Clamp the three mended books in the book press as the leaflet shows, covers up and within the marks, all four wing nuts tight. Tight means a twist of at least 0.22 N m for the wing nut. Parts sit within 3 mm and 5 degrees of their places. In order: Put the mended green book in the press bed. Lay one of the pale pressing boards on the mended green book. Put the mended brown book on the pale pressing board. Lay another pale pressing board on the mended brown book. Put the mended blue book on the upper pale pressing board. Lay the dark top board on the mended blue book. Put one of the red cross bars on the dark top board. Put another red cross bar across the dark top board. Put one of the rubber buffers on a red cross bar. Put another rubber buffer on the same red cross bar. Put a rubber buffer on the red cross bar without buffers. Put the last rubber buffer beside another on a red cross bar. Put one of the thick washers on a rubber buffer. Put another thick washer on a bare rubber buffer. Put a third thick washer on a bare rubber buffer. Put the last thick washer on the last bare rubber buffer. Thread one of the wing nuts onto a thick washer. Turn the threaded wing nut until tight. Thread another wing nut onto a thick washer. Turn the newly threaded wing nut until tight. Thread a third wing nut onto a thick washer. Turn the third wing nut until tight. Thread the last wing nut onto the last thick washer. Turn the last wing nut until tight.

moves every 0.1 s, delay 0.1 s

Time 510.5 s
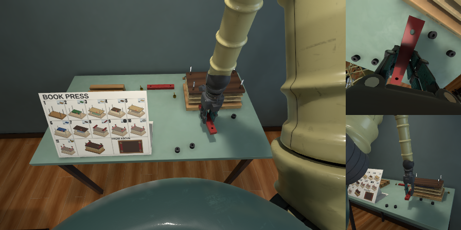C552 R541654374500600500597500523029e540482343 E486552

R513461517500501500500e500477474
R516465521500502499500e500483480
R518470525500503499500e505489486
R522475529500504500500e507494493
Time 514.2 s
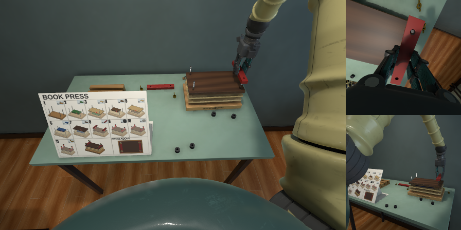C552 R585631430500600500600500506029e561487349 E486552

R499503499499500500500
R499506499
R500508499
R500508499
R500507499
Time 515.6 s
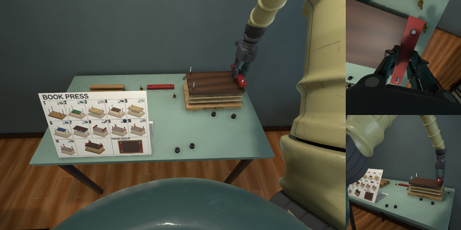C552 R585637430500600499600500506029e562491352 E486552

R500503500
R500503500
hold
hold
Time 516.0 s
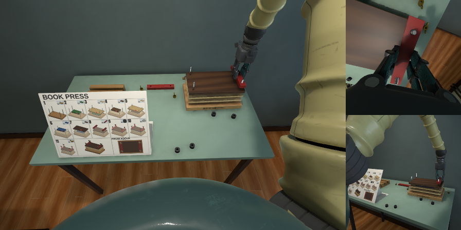C552 R585638430500600499600500506029e562492353 E486552

hold
R499502500
R500505499
R500506499501500501500
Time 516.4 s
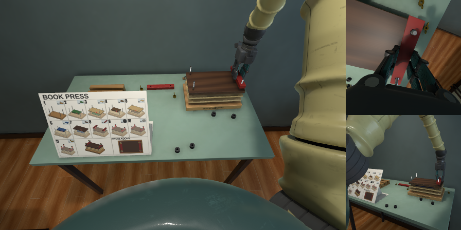C552 R585639430500600499600500506029e562492353 E486552

R500506499
R500506499
R500505499
hold
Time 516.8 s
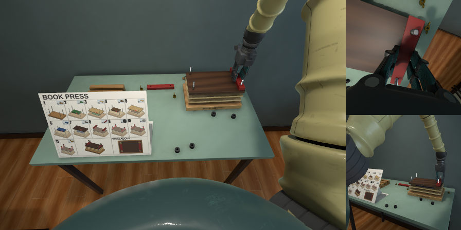C552 R585642430499600500600501506029e564494354 E486552

R499500499
hold
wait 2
R500500500
R500501500
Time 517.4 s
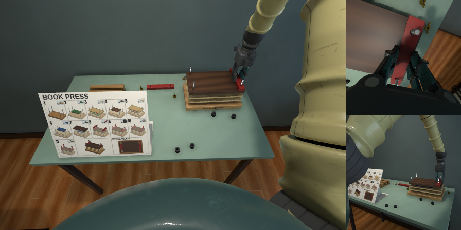C552 R585643430499600500600501506029e564494354 E486552

hold
R500500499500500500517
hold
hold
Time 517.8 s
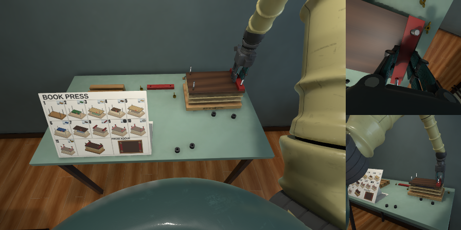C552 R586643430499600500600501506031e564494354 E486552

R499500500
hold
hold
hold
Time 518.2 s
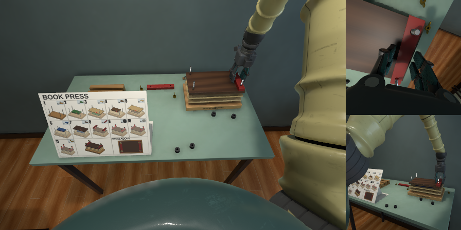C552 R585643430499600500600501506046e564494354 E486552

R499487499
R497475500500499499500
R486467500500494499500
R474466500500490500500
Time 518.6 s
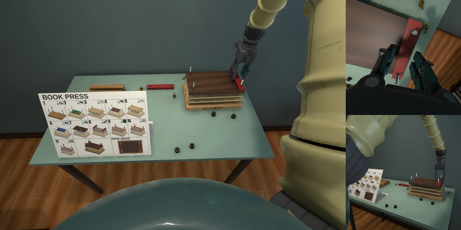C552 R584636430500600500600500508046e563491352 E486552

R467471502500487500500
R465478504500485499500
R463486506500484499500e482494495
R462492507499483500500e485499499
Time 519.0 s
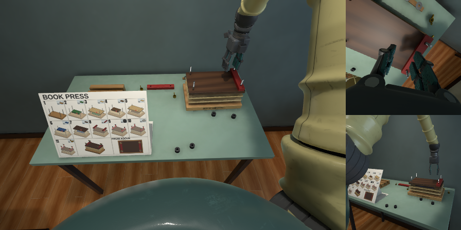C552 R570625431501600501596499528046e557484346 E486552

R461497508499483500500e488502502
R461499508500483501500e489502503
R459498507500482501500e488502503
R457496507500482500500e488503502
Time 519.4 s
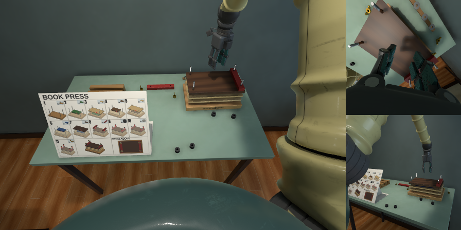C552 R553624435500600500585500553046e550484346 E486552

R458496508500482500500
R461497509500482500500
R461498510500482501500
R458499510500482501506
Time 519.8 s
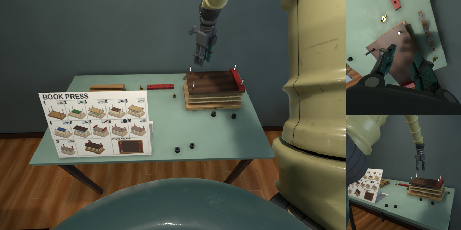C552 R535622439501600500567500574046e545486347 E486552

R457503509500483500500
R456508508500483500500
R456513508501482501500
R456516509501482501500
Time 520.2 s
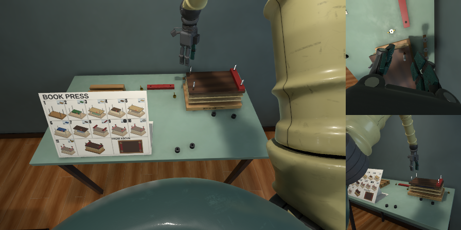C552 R516624443501600500545500589052e539490351 E486552

R456518508500482500500
R456519507500483500500
R459522507500484501500
R464525506500486501500
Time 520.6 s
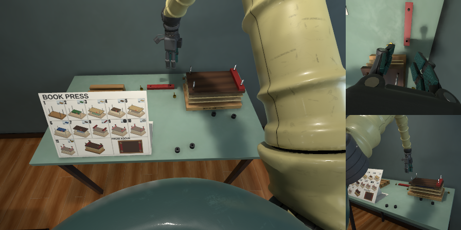C552 R496633446501600500519500598052e532500357 E486552

R472531505501488500500
R477537505501491500500
R482541505500493501500
R486542504500494501500
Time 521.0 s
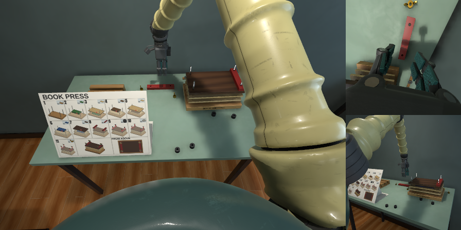C552 R484647449501600500502500600052e525512363 E486552

R491540502
R495536500501499500500
R499528499
R502519499
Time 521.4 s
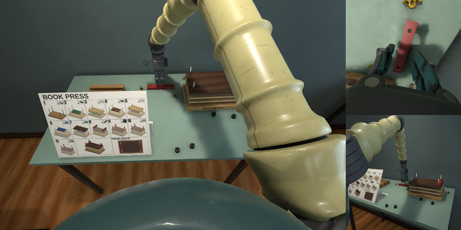C552 R480664449501600499497501600052e521526369 E486552

R502510499
hold
hold
R499507499
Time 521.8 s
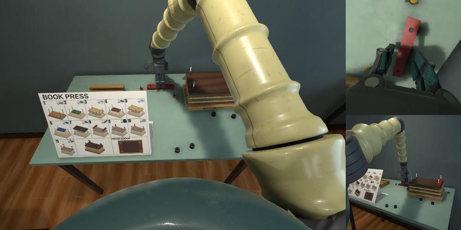C552 R481668449501600500497500600052e520529370 E486552

R499514499500499501496
R499515499
R500510500500500500492e495506501
R500505500
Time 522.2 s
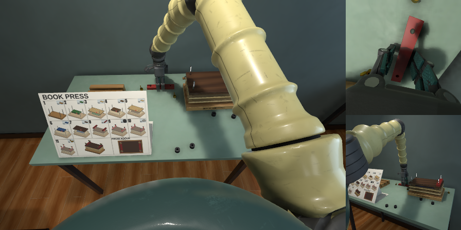C552 R480673449500600500497500600045e520532371 E486552

R499503500
hold
R500501500
R500500499500500500496
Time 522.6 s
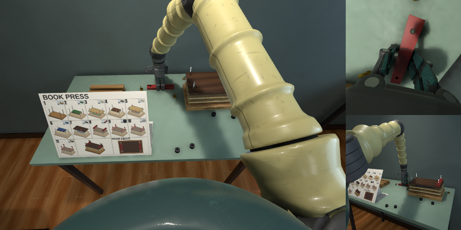C552 R480675449500600500497500600044e519534371 E486552

hold
R500499500500500500460
hold
hold
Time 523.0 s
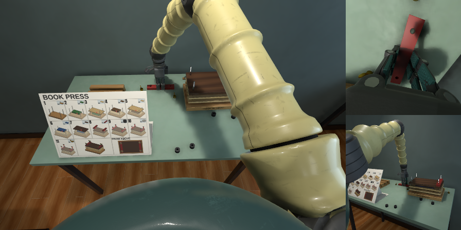C552 R480675449500600500497500600029e519534371 E486552

hold
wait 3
R500490500
R500478500
R500468499501503500500
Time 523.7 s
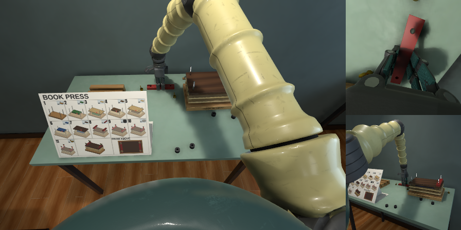C552 R480674449500600500497500600029e519533371 E486552

R499464497500508500500
R498467496499513500500
R499471497500516499500
R501472496500517499500
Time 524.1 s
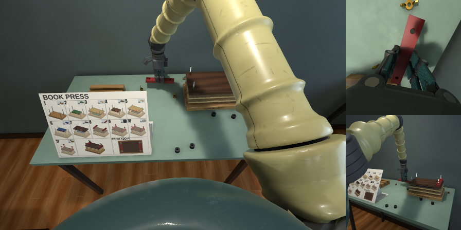C552 R480659448500600500508500600029e519522367 E486552

R501470496500518500500
R502470496500518500500
R505473496499518500500
R508476495499518500500
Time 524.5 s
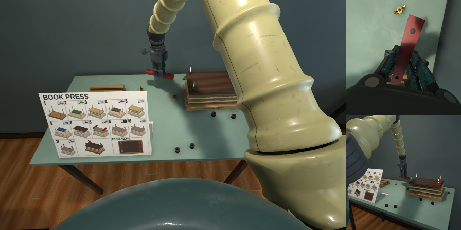C552 R481647447500600501535499594029e516512361 E486552

R512479493500518500500
R515479492500518500500
R516478491500518500500
R516479491500518500500
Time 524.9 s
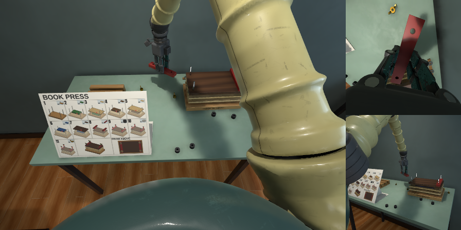C552 R486637444500600500560500580029e516503355 E486552

R516479491499518499500
R517480491499518499500
R519483490500518500500
R523487488500518500500
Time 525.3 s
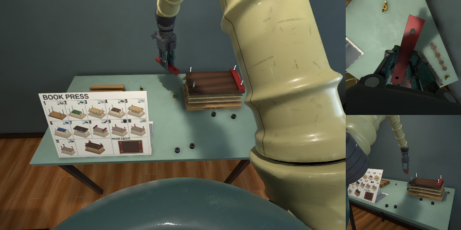C552 R493628440500600500580500561029e516495349 E486552

R526489487500518500500
R530493487500517500500
R533496487500517500500e504489490
R535499484499518500500
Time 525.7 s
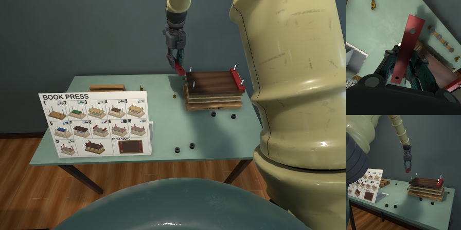C552 R505623435500600501593500537029e519487343 E486552

R533499483499518499500
R529502485500515499500
R523506489500511500500
R517510493500506500500
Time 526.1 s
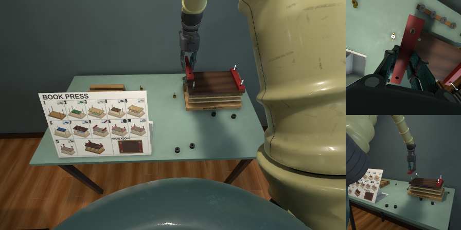C552 R519623428500600501599500511029e521483340 E486552

R511511497
R505507499
R501502499
hold
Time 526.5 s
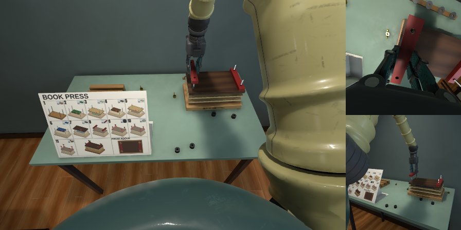C552 R524627426500600500600500506029e523484341 E486552

hold
hold
hold
hold
R500500500499501500500
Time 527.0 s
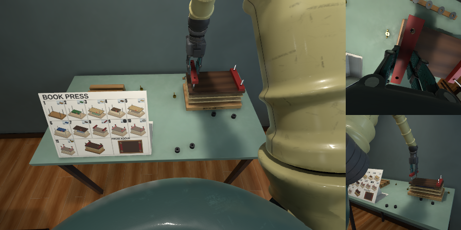C552 R525627426500600501600500506029e523484341 E486552

R500501501
R500502501
R500503501
R500502500
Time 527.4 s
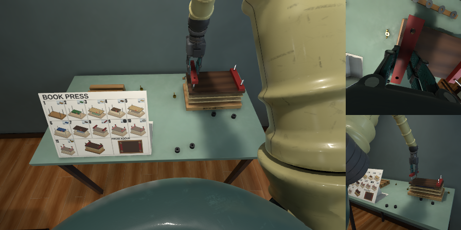C552 R525628426500600500600500505029e523484342 E486552

R500503499
R500503499
R500504500
R500503500
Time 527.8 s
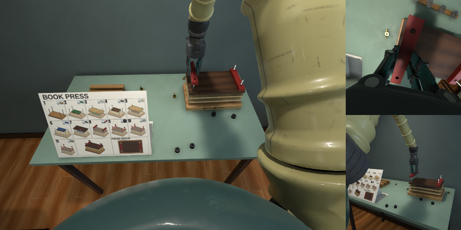C552 R525629426500600500600500505029e523485343 E486552

R500503500
hold
hold
hold
